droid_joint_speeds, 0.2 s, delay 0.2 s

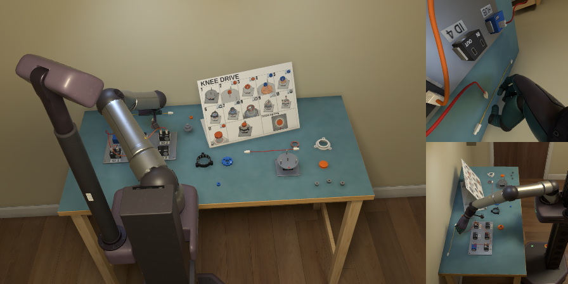R joints -31 74 -41 74 -68 -42 18, 732 125 45, 58 -25 -77, 16 97 -19, 13, tips 18 27 106, 18 67 107, 6 44 74, -10 40 66, -22 39 59. Torso joints 793. Base. Camera -791 -227 1429, 69 4 -72, -1 -100 -7

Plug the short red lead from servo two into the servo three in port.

[0.02, 0.05, 0.02, -0.01, 0.11, -0.03, -0.20, 0.86, 0.000, 0.000, 0.000, 0.000, 0.000, 0.000, 0.000, 0.000, 0.000, 0.000, 0.000, 0.000, 0.000, 0.000, 0.000, 0.000, 0.000, 0.000, 0.00]
